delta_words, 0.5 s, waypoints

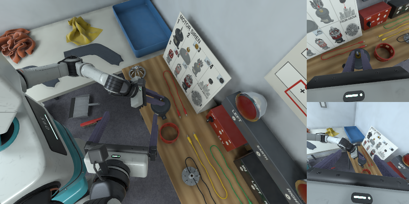R -74 467 170, 7 51 86, 100 -1 -8, 128. L 22 744 359, 70 71 6, 9 0 -100, 21. Camera 865, -2 90 43, 100 2 0

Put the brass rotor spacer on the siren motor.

L down 19 close 21
